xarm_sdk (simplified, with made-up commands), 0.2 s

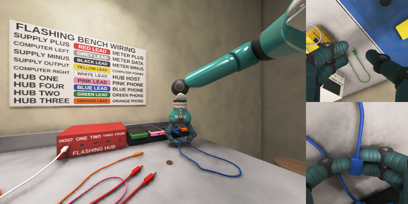R 386 -446 13, 1 0 -100, 81 59 1, 10, tips 0 -16 129, 12 11 130, -12 12 131. L 336 436 235, 19 9 -98, -44 90 0, 24, tips 0 21 146, 12 -20 147, -12 -20 147. Base. Head -45 0. Camera 163 -64 188, 71 -71 0, -71 -71 0
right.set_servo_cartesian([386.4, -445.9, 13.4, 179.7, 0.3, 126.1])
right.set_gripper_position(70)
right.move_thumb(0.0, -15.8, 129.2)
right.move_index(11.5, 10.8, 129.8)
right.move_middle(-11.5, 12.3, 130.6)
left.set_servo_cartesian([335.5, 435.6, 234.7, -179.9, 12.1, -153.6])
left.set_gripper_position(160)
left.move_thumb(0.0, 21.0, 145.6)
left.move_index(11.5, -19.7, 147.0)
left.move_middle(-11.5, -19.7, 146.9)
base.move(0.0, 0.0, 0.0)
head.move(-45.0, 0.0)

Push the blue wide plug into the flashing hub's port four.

right.set_servo_cartesian([386.4, -441.1, 20.2, 179.7, 0.2, 126.1])
right.set_gripper_position(0)
right.move_thumb(0.0, -9.0, 125.4)
right.move_index(11.5, 6.7, 127.6)
right.move_middle(-11.5, 5.9, 127.8)
left.set_servo_cartesian([335.7, 435.6, 234.6, -179.9, 12.1, -153.6])
left.set_gripper_position(159)
left.move_thumb(0.0, 21.3, 145.7)
left.move_index(11.5, -19.2, 146.5)
left.move_middle(-11.5, -19.6, 147.0)
base.move(0.2, -0.1, 0.0)
